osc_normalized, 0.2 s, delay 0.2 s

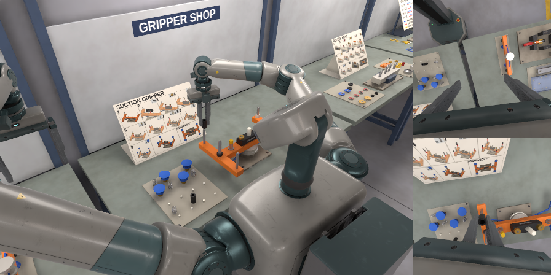R 672 -164 213, 0 0 -100, -25 -97 0, 21. L 544 472 376, 0 0 -100, 0 100 0, 128. Base. Camera -194 397 887, 67 -44 -59, -56 -83 -2

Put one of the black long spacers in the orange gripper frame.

[0.000, 0.001, -0.029, 0.000, 0.000, 0.000, 1.00, 0.000, 0.000, 0.000, 0.000, 0.000, 0.000, -1.00, 0.000, 0.000, 0.000]
